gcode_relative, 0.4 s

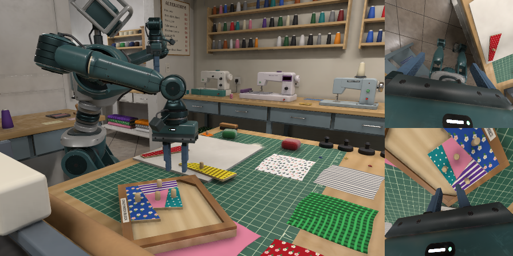R 283 -607 936, 1 0 -100, -92 40 -1, 33. L 279 74 1171, 0 0 -100, 0 -100 0, 110. Base. Camera 202 -1263 1201, 18 95 -24, 98 -19 -1

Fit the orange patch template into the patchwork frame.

T1 G91 G1 X37.9 Y99.1 Z4.2 A0.0 B0.1 C-2.6 S32.7
